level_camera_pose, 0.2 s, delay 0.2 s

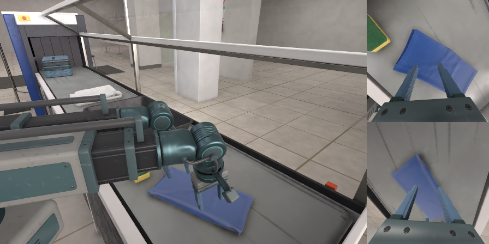R 72 443 428, 11 95 28, -91 21 -36, 52. L -21 443 554, 18 96 23, 97 -21 10, 52. Camera 529, 0 42 91, 100 1 0
R518611357511595528409521464052 L495611388518596523597479510052

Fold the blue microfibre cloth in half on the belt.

R513611361510595529402514485052 L503611390520595524597485480052
